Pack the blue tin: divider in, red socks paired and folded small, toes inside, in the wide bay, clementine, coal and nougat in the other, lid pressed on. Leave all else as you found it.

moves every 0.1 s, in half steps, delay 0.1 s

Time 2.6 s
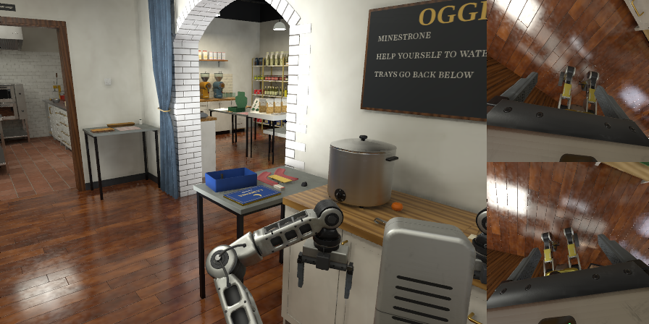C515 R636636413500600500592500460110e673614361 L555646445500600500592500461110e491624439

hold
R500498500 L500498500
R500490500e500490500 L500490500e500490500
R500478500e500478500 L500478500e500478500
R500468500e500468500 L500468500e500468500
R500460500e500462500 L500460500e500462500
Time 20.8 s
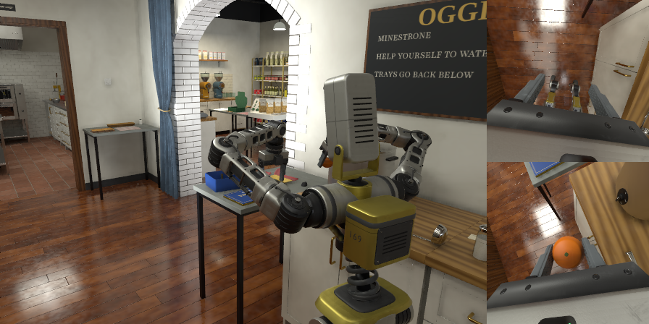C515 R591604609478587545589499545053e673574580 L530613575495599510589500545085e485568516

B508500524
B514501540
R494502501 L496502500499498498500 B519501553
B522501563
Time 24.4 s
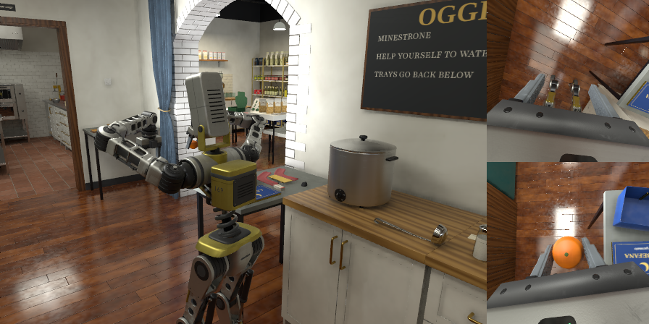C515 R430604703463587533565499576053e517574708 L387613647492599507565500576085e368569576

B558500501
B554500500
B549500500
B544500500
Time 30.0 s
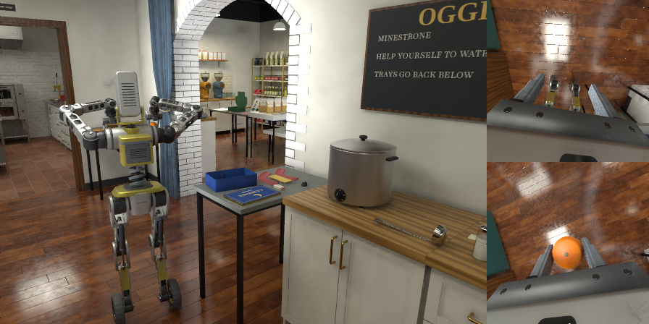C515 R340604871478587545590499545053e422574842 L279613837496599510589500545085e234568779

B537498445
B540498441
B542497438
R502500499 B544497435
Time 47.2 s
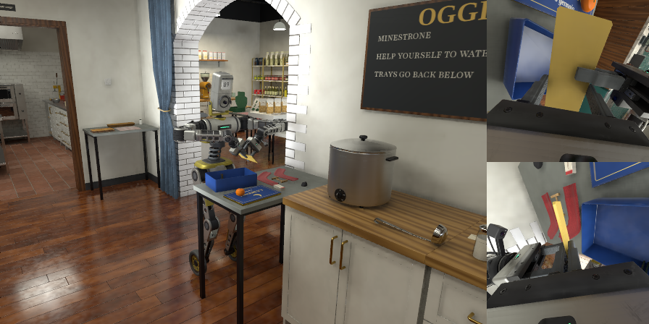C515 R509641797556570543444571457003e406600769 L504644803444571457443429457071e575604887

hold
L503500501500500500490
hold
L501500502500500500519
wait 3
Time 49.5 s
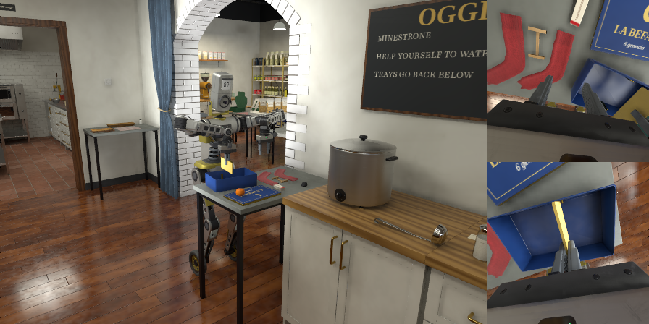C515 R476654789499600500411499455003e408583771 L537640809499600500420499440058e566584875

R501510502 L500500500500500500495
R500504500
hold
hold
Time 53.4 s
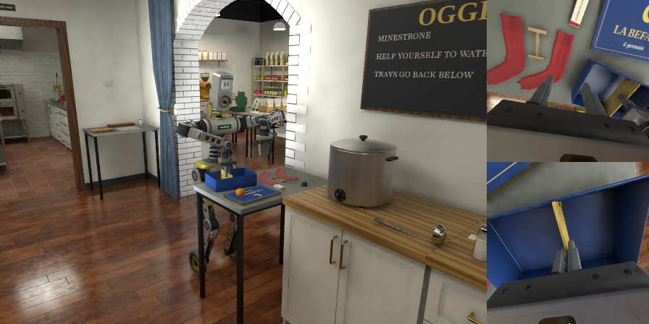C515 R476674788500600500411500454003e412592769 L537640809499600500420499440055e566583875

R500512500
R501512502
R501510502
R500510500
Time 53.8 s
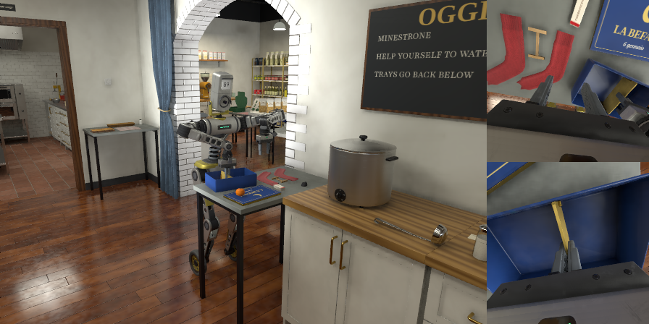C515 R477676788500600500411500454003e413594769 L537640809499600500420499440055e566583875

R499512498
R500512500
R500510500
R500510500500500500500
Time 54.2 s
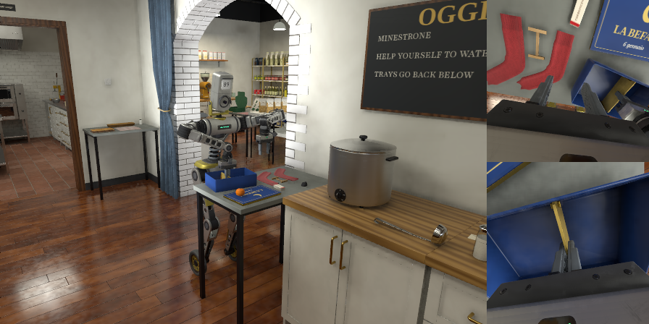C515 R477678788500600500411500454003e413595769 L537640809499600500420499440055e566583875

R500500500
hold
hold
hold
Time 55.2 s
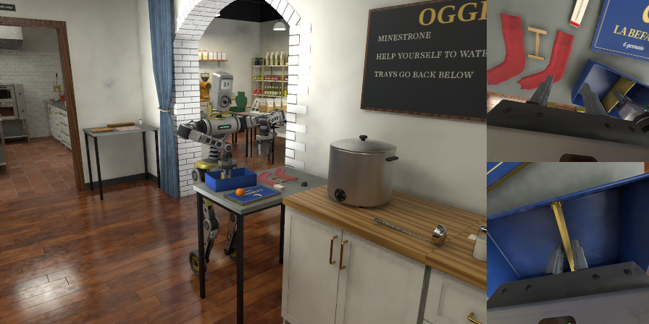C515 R477678788500600500411500454014e413595769 L537640809499600500420499440055e566583875

hold
hold
R500496500
R500470500
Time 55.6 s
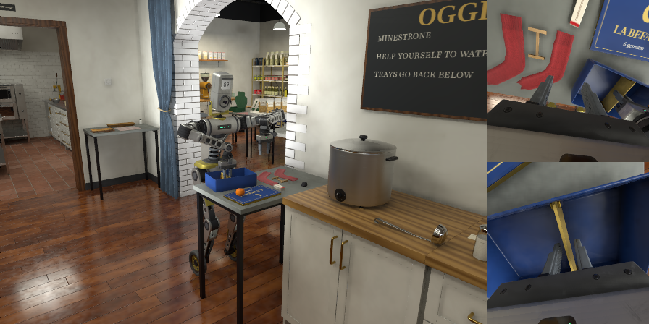C515 R477678788500600500411500454025e413595769 L537640809499600500420499440055e566583875

R499438498
R497432495500504500500
R494444490501510502500
R491460477503538501500
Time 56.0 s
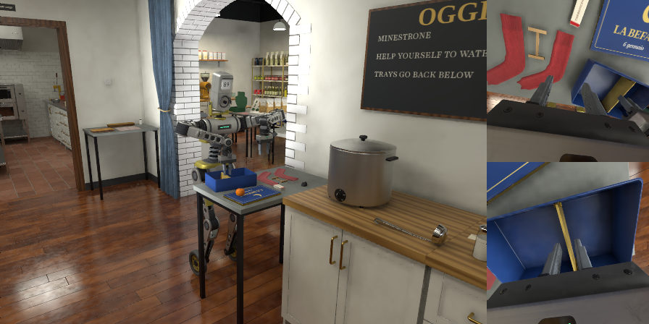C515 R476668788500600500411500455025e410591770 L537640809499600500420499440055e566583875

R487472466504568500500e471488505 L497502499
R481482455507582500500e466496506 L471520494496508500500
R477490449507584500500e465500507 L441542486494516501500
R476498447507586500500e465504507 L425554483492520502500
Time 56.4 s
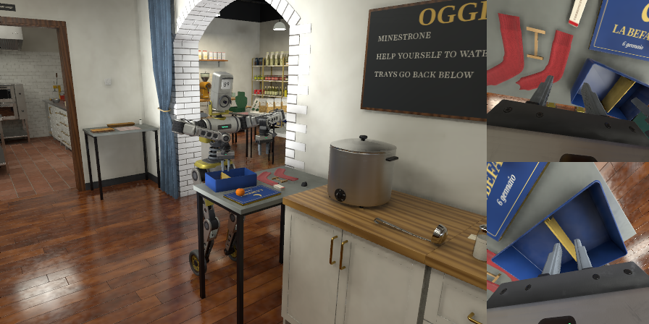C515 R474661781500600503400500497025e404588771 L535641808499600498419498442055e566584874

R477502449506586499505e469506506 L423554482491522501500
R478502450504584500500 L422556485489520502500
R481502451505584501505 L422554485490520503500
R480506449507584500500 L432546486492518502500
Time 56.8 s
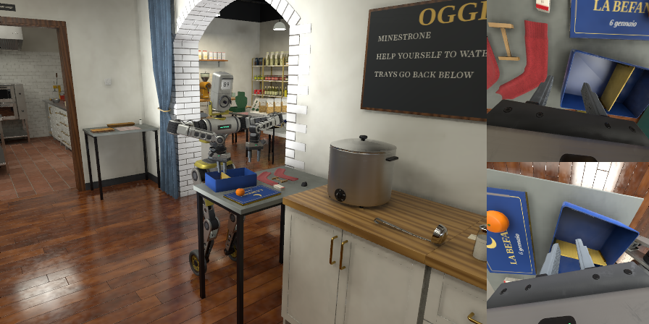C515 R469661769504600507419499558030e396589772 L518653804498600492411495455055e562589866

R479506448504584500504 L446538490494514501500
R479504448505584501500e482500506 L462526494496510500500
R480504449507584500503e489498504 L479516496496506500500
R483504454504574500500 L492508498
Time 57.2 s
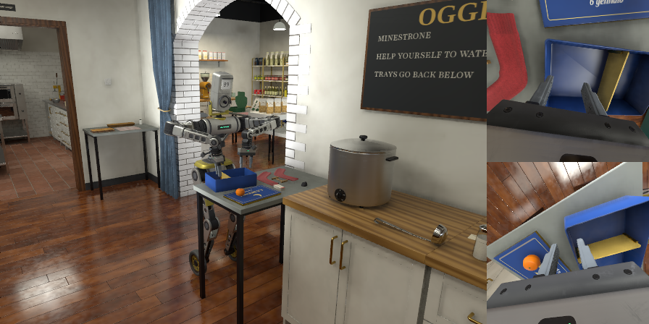C515 R464662758508599508470495595036e392591773 L506662802496599488406492465055e558594859

R484506461503562501500
R488506472503544501500
R494504482502528499500
R498502492500514500500
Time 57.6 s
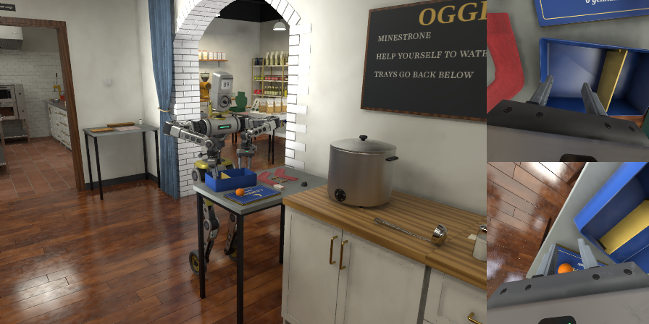C515 R461663749512599507516491598039e390592774 L505663802496599487406491466055e557594859

R499500498500504500504
hold
R500500500500498500497
hold
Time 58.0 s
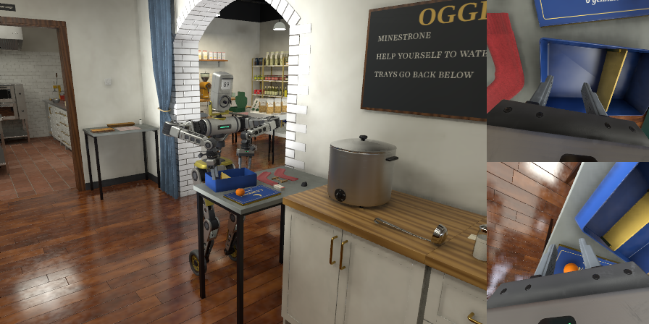C515 R460663748512599506523491597043e390592774 L505663802496599487406491466055e557594859

hold
hold
B500500505
B500500514
B500500526
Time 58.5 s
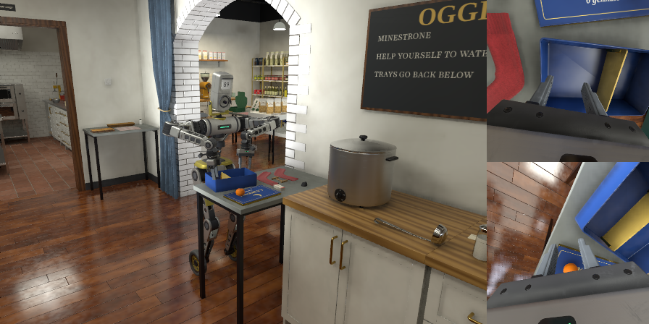C515 R461663748512599507521491597040e390592773 L505663802496599487406491466055e557594859

R503500501 B499500537
B499500547
R503498501 L501500502 B499500555
B500500562
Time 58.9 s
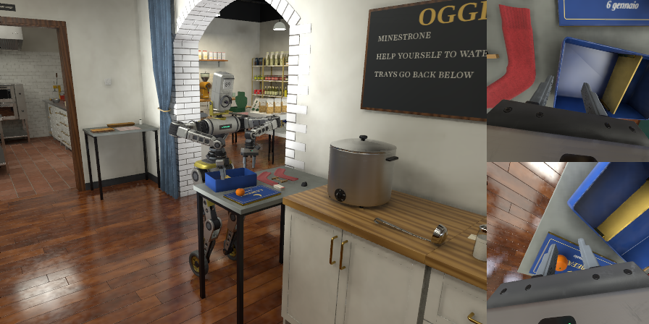C515 R476663750511599508511491599040e403592768 L514663808497599487411491456055e559594871

R503500501 B500500569
B499500574
B499500577
B499500578
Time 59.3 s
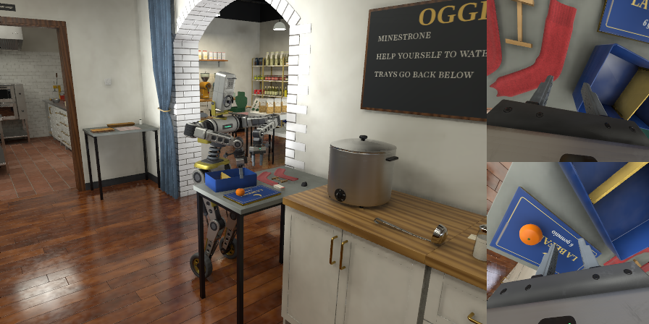C515 R503663758509599510490491599040e428592760 L529663823500599486421491439055e560594894

B499500577
B499500575
B499500572
B499500567
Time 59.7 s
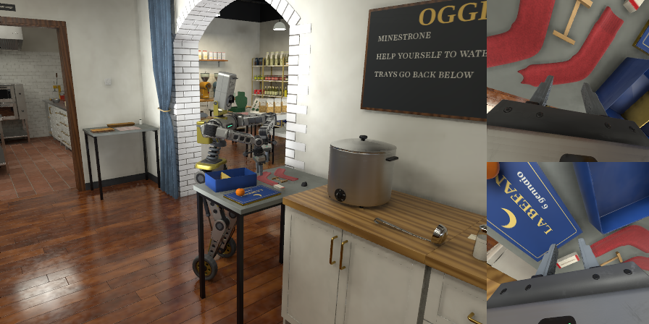C515 R532663774507599512468491594040e458592759 L541663843503599487438491422055e555594919

B500500560
B500500552
B500500544
R499500498 B499500534
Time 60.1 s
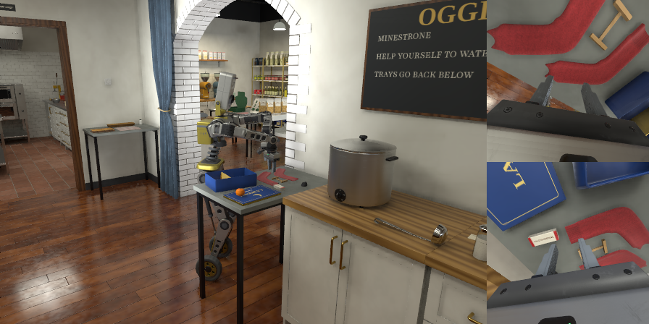C515 R551663791504599513451491586040e482592762 L548663860505599487453491412055e547594938

B499500522
L499500498 B500500511
R498500497
L501500497
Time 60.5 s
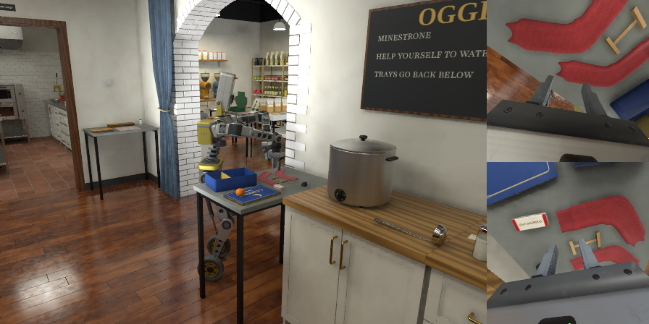C515 R558663799503599513444491582040e491592765 L549663868506599488460491409055e543594945

hold
hold
hold
R499524498 L500524500
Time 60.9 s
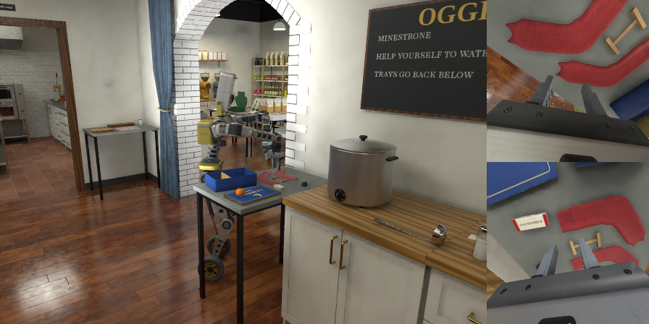C515 R557663799504599513444491583040e491592765 L549663867506599488460491409055e543594945

R497548499 L498548501
R497560499 L498558501
R501558497 L497556499
R501558497 L496558500
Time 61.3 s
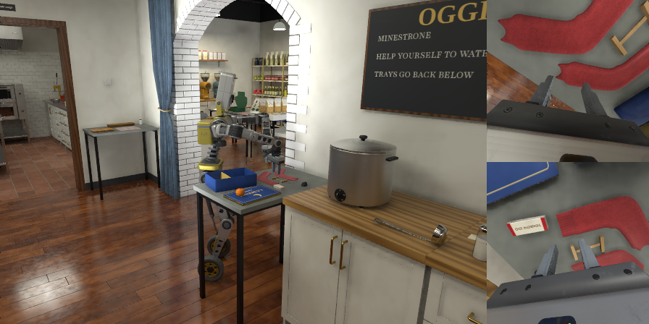C515 R557671799503599513444491583040e492595765 L549671867506599488460491409055e544599944

R500556500 L495558499
R500550500 L499552498e499524491
R502542499 L501542497e499516491
R500530500 L499532498
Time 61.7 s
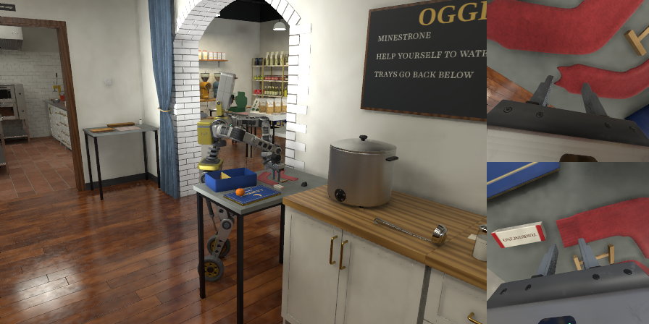C515 R557684798503599513444491583040e495599766 L548683867506599488460491409055e544606942

R498522501 L500522500
R500512500 L500512500
R500508500500500500487 L499508498500500500482
R496504505 L497504490
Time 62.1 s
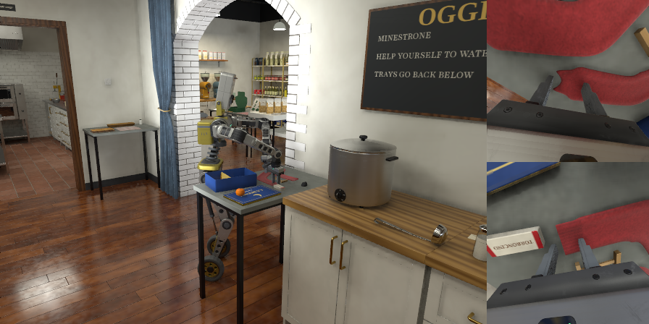C515 R557689798504599513444491583040e496601767 L548689867506599488460491409055e544608941

R493502511500500500478 L493502483498500501464
R491500512 L492500482
R492498509500500500493 L493500483500500500491
R493500508e504492502 L494500485500500500491
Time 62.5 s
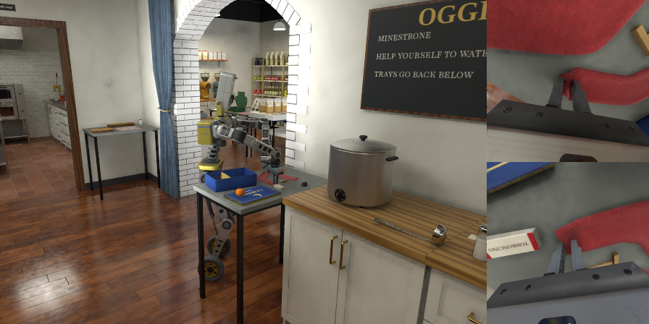C515 R556689800504599513444491583014e496601767 L547689864506599487460491409018e544609939

R496502509500500500495 L493500488500500500495
R498500508 L498500492
R498502504 L500502496
R498502501
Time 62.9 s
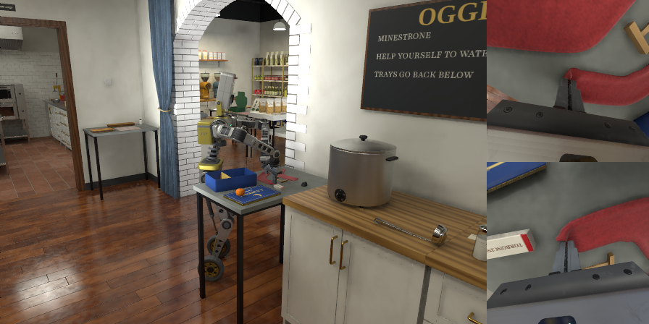C515 R555689802504599513444491582002e496600767 L546689862506599488460491409003e543610936

L499500498
hold
hold
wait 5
R493472500 L493472500
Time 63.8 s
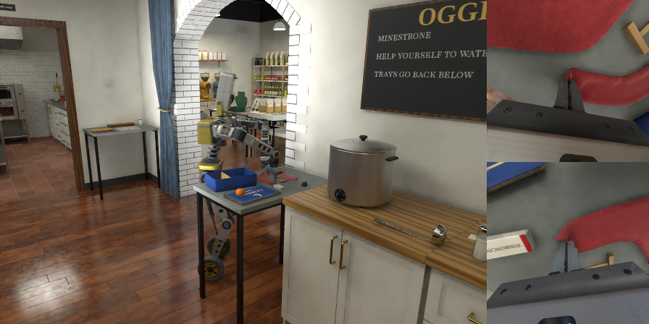C515 R555689802504599513444491582002e496600767 L546689861506599488460491409003e543610936

R486442499 L487444498
R486428499500498500500 L485430497
R487432498e485488495 L487430498500498500500e502456503
R496432498501498502500e480478493 L496428500
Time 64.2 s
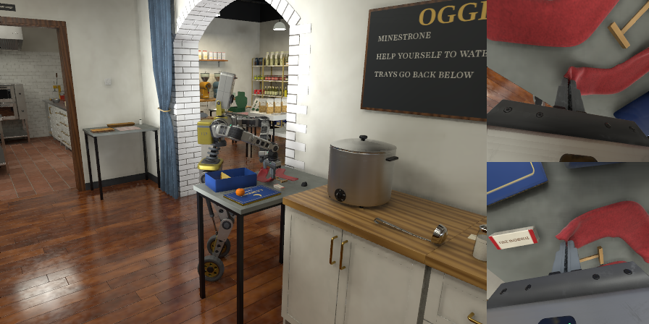C515 R552677802504599513444491582002e491597764 L543677861506599487460491409003e544605937

R504430500502496499500e490474499 L504426502501496502500
R516432507500496500500 L514434508
R529440518500496500500 L522444517502496499500
R541458534500496500500 L526462533500494500500
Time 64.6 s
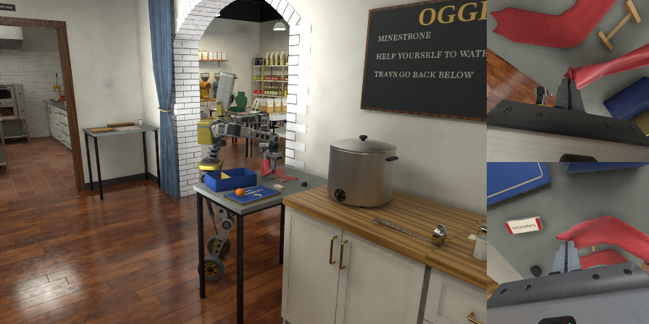C515 R554662802504599513442491581002e489592764 L545662862506599488463491408003e543596939

R548476551500494500500 L529476546500494500500
R552490565500494500500 L532490555500494500500
R555498570500494500500 L532498560500494500500
R546506559500494500500 L527506554502494499500
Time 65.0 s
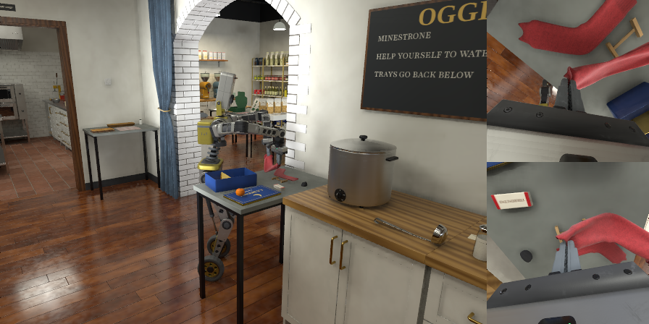C515 R564658814503599513438491578002e500589771 L551658872507599488467491406003e543593949

R532514544500494500500 L520512539502494499500
R518524522 L512522521
R508532507502496499500 L508530509500496500500e500508507
R514530501 L515530505
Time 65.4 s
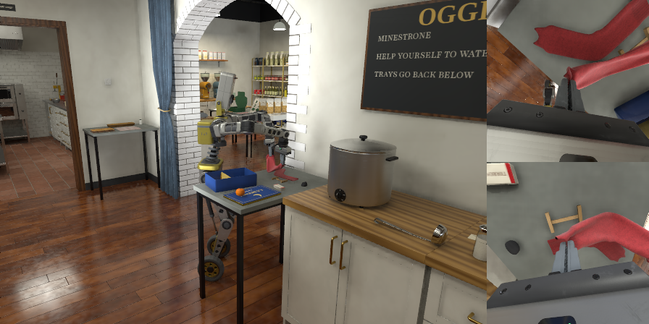C515 R571661822502599513436491576002e509590779 L555661880508599489470491405003e542595957

R525524504 L529524506
R540518509 L541522511
R551516512 L550520515
R551524512e538512545 L550526515
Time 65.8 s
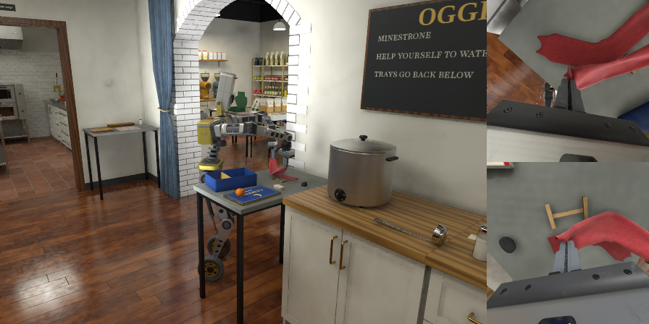C515 R577666824502599514435490575002e514593782 L562667882508599489471491405003e542597957

R547532510e534520543 L546534512
R542540508 L540542509
R535546508 L535546508
R524550505 L524550505
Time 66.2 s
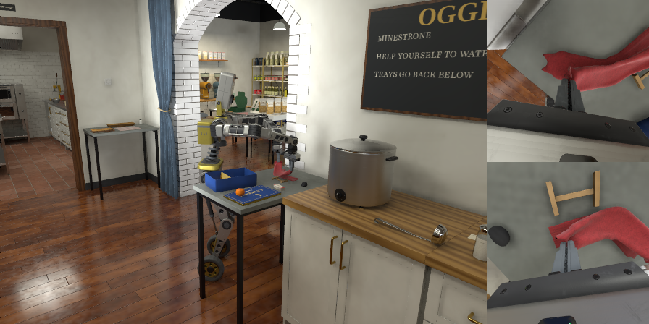C515 R587674826501599514435490575002e521598792 L571675884507599489471491405003e542602956

R515550503 L515550503
R510546501 L510546501
R508538502 L507538500e502514487
R504526500 L503526501e500508496
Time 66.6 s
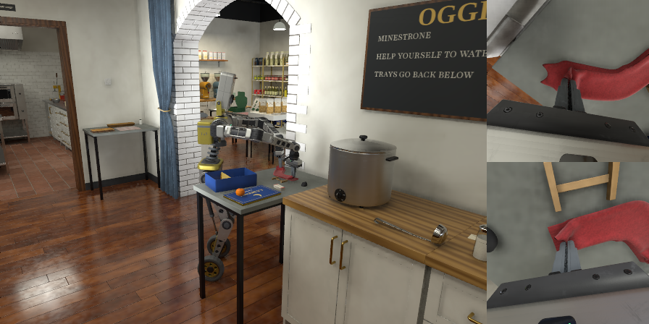C515 R590685827502599514435490575002e524606798 L575685885508599489471491405003e542609955

R500514500500500500514 L503514501500500500518e499508498
R503504498501500502500 L504504507e499502505
R506500494504500502524 L505496513498500501533
R507498492505500504500 L506494518497500502500
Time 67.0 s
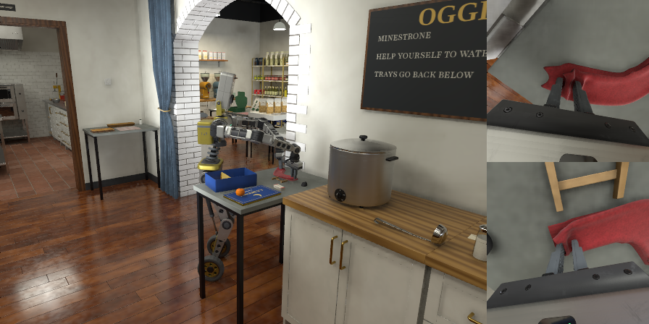C515 R591687826501599515435490575030e525609800 L575688886508599489471491405036e542610954

R508496491505500504512 L505494516496500500516
R508496493 L505496516
R506496494504500502504 L505496513498500501505
R504498495 L503496510
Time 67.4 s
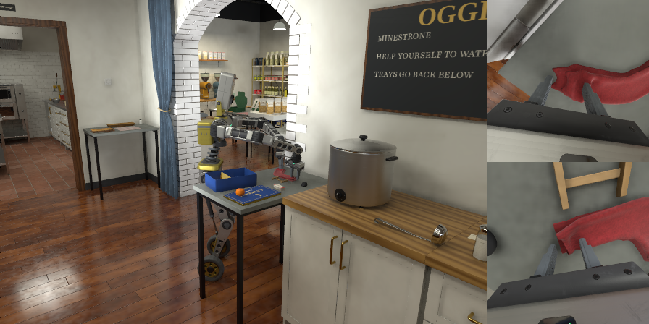C515 R593686825499598518435486575048e526611802 L576687890507599486471489405063e542610958

R502500496
R502504499 L501504502
R500510500 L501510502
R498512501 L500512500
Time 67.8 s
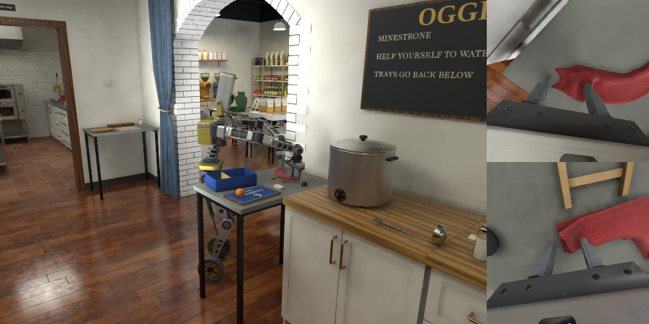C515 R593687824498598519435484575048e526611803 L577687891507599486471488405062e541610959

R500510500 L500510500
R500506500 L500506500
R500504500500500500488 L499504498500500500484
R498504504 L498504492
